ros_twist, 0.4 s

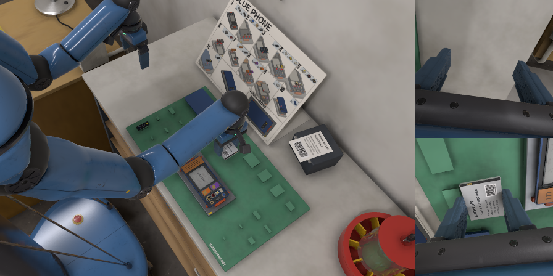R 570 -197 54, 0 0 -100, -100 6 0, 53. L 520 216 131, 1 0 -100, 0 100 0, 94. Base. Camera 125 -563 1069, 35 36 -86, 78 -63 6

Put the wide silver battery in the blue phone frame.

right_twist: {linear: {x: -0.213, y: -0.046, z: 0.002}, angular: {x: 0.00, y: 0.00, z: 0.00}}
right_gripper: {position: 0.043}
left_twist: {linear: {x: 0.000, y: 0.000, z: 0.000}, angular: {x: 0.00, y: 0.00, z: 0.00}}
left_gripper: {position: 0.094}
cmd_vel: {linear: {x: 0.000, y: 0.000}, angular: {z: 0.000}}
